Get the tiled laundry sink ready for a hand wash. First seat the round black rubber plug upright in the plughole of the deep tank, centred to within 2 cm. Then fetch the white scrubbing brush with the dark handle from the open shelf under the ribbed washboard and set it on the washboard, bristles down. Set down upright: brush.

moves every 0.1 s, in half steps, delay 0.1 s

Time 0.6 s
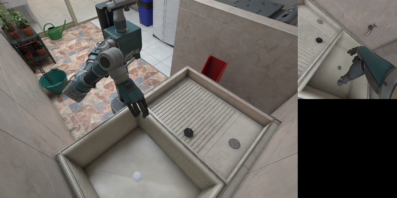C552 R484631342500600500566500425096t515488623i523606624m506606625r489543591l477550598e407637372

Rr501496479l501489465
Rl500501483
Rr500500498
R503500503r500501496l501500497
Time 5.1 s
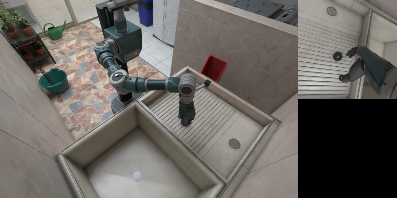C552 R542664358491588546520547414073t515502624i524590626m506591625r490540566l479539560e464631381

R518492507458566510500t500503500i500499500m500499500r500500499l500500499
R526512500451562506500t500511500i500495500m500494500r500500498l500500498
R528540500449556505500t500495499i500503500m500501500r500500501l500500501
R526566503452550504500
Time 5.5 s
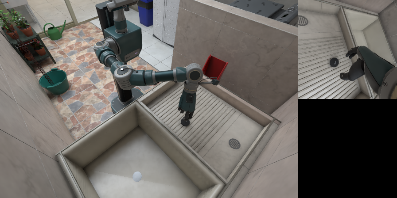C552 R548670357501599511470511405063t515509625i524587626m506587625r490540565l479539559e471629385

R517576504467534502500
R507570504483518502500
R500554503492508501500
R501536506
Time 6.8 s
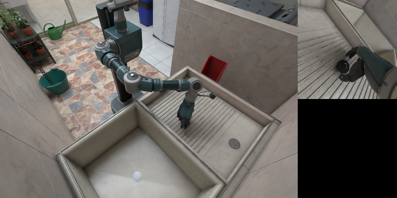C552 R550693356501600498458499409070t515504624i524589626m506589625r490540566l479539560e476642388

hold
hold
R499498502
Rt500505500i500498500m500497500
Rt500507500i500496500m500495500
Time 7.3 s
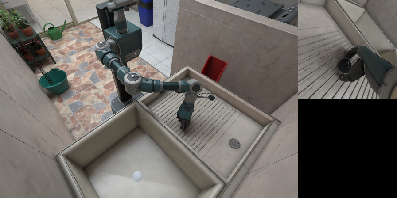C552 R549694356501600498458499409067t515506624i524588626m506588625r490540566l479539560e476643388

hold
Rt500506500i500496500m501495500
Rt500505500i500496500m501495500
Ri500496500m500495500
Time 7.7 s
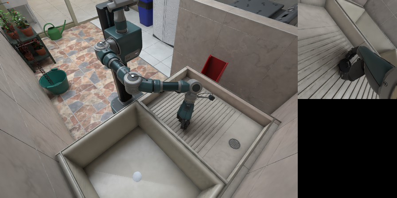C552 R550694356501600498458499409055t515513624i524584626m507582625r490540566l479539560e476643388

Rt500504500i500495500m500495500
Rt500504500i500495500m500495500
Rt500499500i500495500m500500499
Ri500495500m500501500
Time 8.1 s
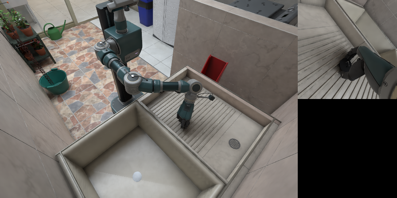C552 R549694356501600498458499409051t515513624i524578626m506580625r490540566l479539560e476643388

Rt500505500i500498500m500497500
Rt501515498i500496499m500492499r500500498l500500498
Rt501524496i499492498m500489497r500500497l501500497
Ri499491498
Rt501523496i499489498m499488497r500500497l501501497e506486502
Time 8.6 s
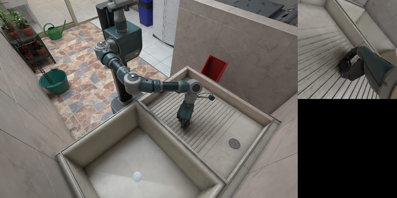C552 R550694356501600498458499409047t516516624i524577625m507578625r490540564l479539557e476643388

Rr500500497
R500498503l500500498
Ri499490499r500500497l500500498
hold
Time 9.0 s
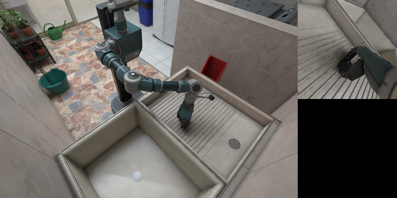C552 R550694356501600498458499409046t515516624i524577625m506578625r490540560l479540554e476641388

Rr500501497l500501498
hold
hold
Rr500501499l500501498
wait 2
R500496503r499501499
R500488503e503490503
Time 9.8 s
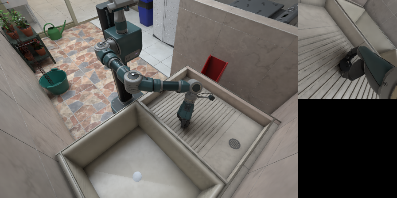C552 R550694356501600498458499409046t515516624i524577625m506578625r490541557l478542551e476641388

R500472503e505476504
R500456503e503462503
R499448502e503456503
R499454502e504462501
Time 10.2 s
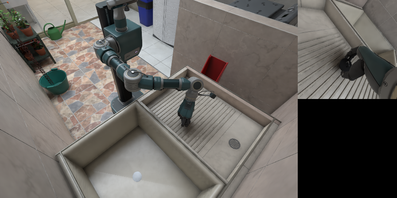C552 R550686356501600498458499409046t515516624i524577625m506578625r490542556l478542551e476633388

R500460503e503464503
R500462503e505462504
R499466504e505464504
R499482504e503478503
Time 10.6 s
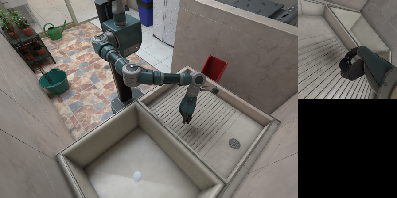C552 R550678356501600498458499409046t515516624i524577625m506578625r490542556l478542551e476625388

hold
hold
hold
hold
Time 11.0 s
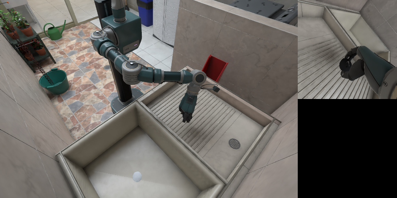C552 R550678356501600498458499409046t515516624i524577625m506578625r490542556l478542551e476624388

R491468498
R481438489
R457418470
R436416452
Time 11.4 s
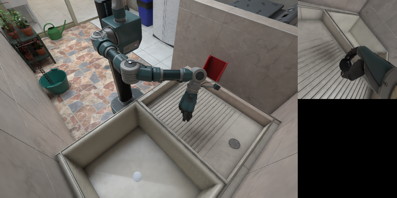C552 R547669354501600498458499409046t515516624i524577625m506578625r490542556l478542551e471618385

R422432435
R412454427500498503500
R403476422
R398490423
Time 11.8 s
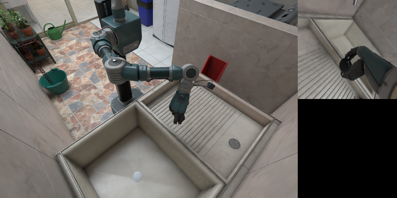C552 R529656339501600498459498409046t515516624i524577625m506578625r490542556l478542551e453612376

R396502422499498502500
R398508423
R404522425499498502500
R408538426499496502500
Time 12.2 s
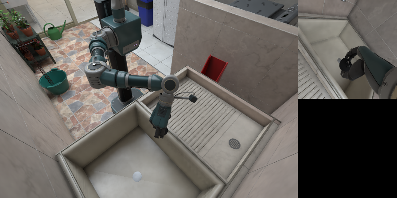C552 R506657322500600498460498408046t515516624i524577625m506578625r490542556l478542551e434613371

R414558428500492500500
R420574431498490499500m501489498r500501499
R429590438498490499500
R441602449500488500500
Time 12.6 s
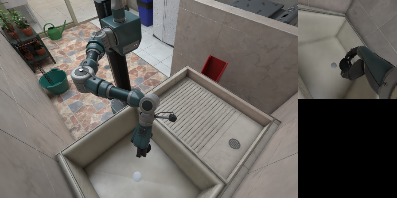C552 R486674304500600498467498406046t515516624i524577625m507578625r490543556l478542551e421621370

R458612457500486500500
R470618464500484497500
R479622472500484497500
R487618479501484498500
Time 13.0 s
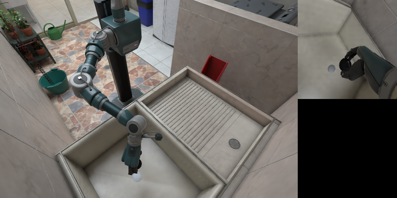C552 R479697296501600499476499403046t515516624i524577625m507578625r490543556l478542551e419631371

R496606486501486498500
R501590493500490497500
R503566497498492499500
R503544500498494499500
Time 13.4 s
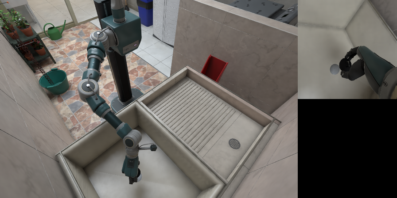C552 R477719292501600501486501401046t515516624i524577625m507578625r490543556l478542551e424641372

R502520501i498489498
hold
hold
R500498503
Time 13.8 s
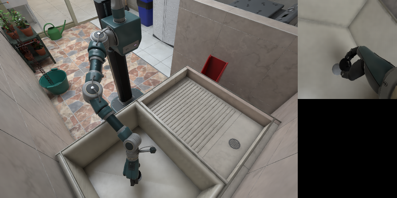C552 R478723292502600500488500401046t515516624i524577625m507578625r490543556l478542551e425643373

hold
hold
Re507496498
Re511486496
Re514482496
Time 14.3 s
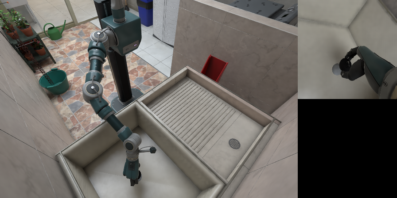C552 R478723292502600500488500401046t515516624i524577625m507578625r490543556l478542551e426641372

Re515480497
Re518482497
Re517484498
hold
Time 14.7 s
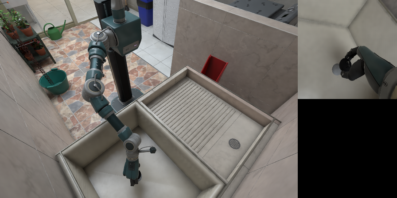C552 R478723292502600500488500401046t515516624i524577625m507578625r490543556l478542551e429636371

hold
hold
R498526506
R495552506
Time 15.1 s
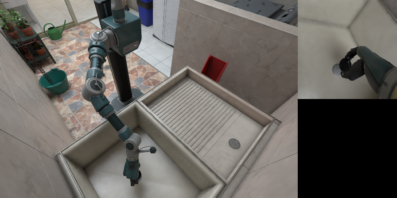C552 R478725292502600500488500401046t515516624i524577625m507578625r490543556l478542551e430637372

R495568506502498501500
R495566506
R496552507
R498532506
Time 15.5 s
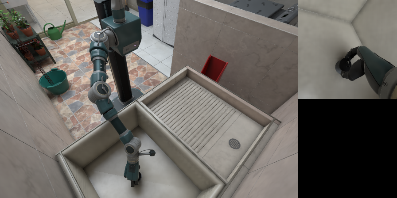C552 R477739293501600501488501401046t515516624i524577625m507578625r490543556l478542551e435648375

R497514503
hold
R499502504
hold
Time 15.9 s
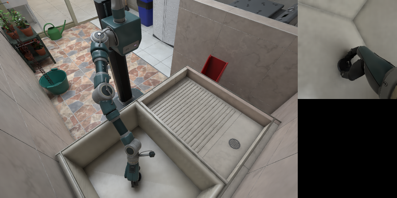C552 R477741293502600501488501401046t515515624i524577625m507577625r490543556l478542551e437650375

R500498503
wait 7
Rt502522496i499491499m500490498
Rt501511499i499496500m500495499
Rt500499500i500501500m500500501
Rm500501500
R499498504t500499500i500502500m500502500
Rt500499500i500502500m500502499
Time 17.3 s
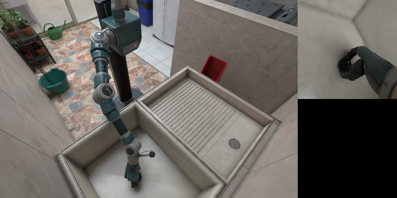C552 R477741292502600501488501401050t515513624i524578625m507578626r490543556l478542551e437650375

Rt500497500i500503500m500503500
Rt500493500i500507500m500507500r500499502l500499501
Rt500495500r500498506l500498505
Rr500499505l500498504
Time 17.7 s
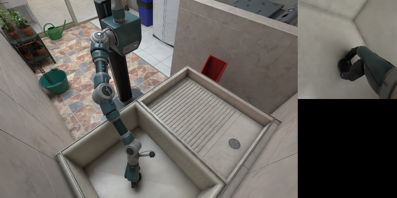C552 R477741292501600501488501401062t515508625i524585625m507585625r490541558l478541552e437649375

Rr500499503l501499506
R501482506501502498500r500498503
R500458510503502497500r500498503l501500504
R500428518510506491500r500499503l500500502
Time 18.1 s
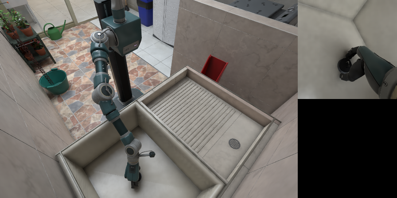C552 R477737293503600502487502401064t515507624i524586625m507586625r490539563l479539558e434646374

R503406528523512482500
R505394541533516476500r500501501l500500501
R506392552540520471500r500501501
R506402552541520469500r500501501
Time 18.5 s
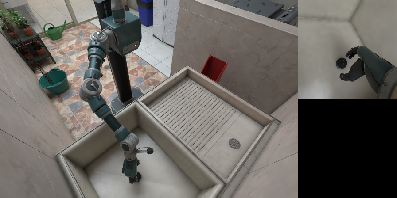C552 R478716301521595521478526406064t515507624i524586625m507586625r490540565l478539560e419632371

R507420545539518472500
R506440536531514479500r500500501
R504460529521510484500
R502476520513506490500
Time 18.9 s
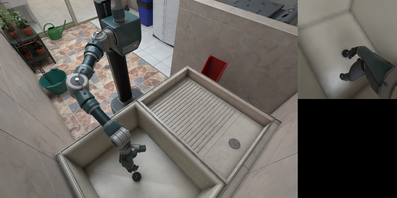C552 R480703309538585537474548416064t515507624i524586625m507586625r490540566l478539560e411628371

hold
hold
hold
R499494504i500499500m500499500
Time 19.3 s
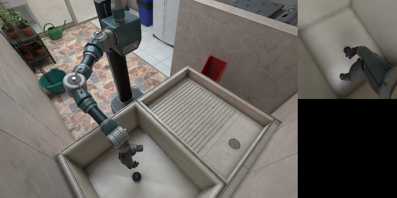C552 R480701310541582540474552419064t515507624i524586625m507586625r490540566l478539560e411628371

R499470507501500498500t500506500i500494500m500494500
R498440514507502495500t500512500i500488500m500488500
R495416535517506486500t500512500i500489500m500489500
R489406554528512476500t500504500i500498500m500498500
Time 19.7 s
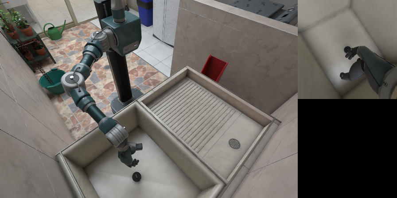C552 R480690314546577544476558423044t515517625i524576625m507576625r490540566l478539560e405625372

R485408574540516468500t501514498i499493499m499493498r500501498l501500498
R484416588550518461500t500502500i500498500m500498500r500501500l501500500e423494524
R483426598556522455500t500507499i500495499m500495499r500500499l500500499e413502532
R484436607560524453500t499496501i501502501m500501501r500500501l500500501e410510542
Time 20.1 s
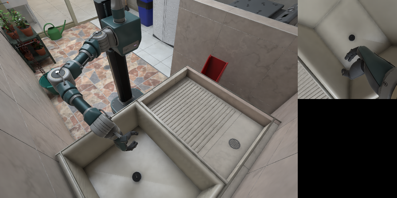C552 R478673329567550555484582445033t516524624i523572625m506572625r490541565l479539559e388623378

R483446614562524453500e408514551
R482450618561526455500r500500501e408508561
R480454621563528459500t500498500
R477460624565528463500
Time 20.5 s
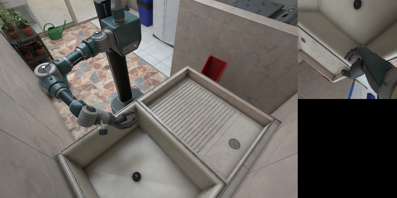C552 R475659354586499550509599488037t515521625i524574626m506573625r490540566l479539560e368624392

R476472629565528468500
R478486633567530475500
R485514631571528481500
R492544626573526488500
